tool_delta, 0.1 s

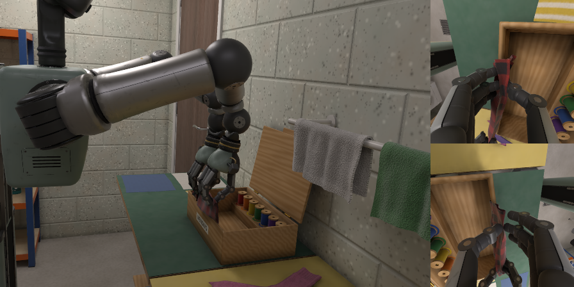R 18 367 1015, -21 98 -4, -92 -22 -32, 0, tips 0 -8 143, 23 18 146, 0 9 145, -23 18 147. L -20 393 1169, -19 98 -10, 93 21 31, 0, tips 0 9 143, 23 -16 146, 0 -9 141, -23 -17 146. Base. Camera 527, 1 20 98, 100 -6 0

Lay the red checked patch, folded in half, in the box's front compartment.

R499499511498500500500t500505498i500500500m500491496r500500500 L501496508497500500500t500496499i500500500m500508496r500500500 B500500500
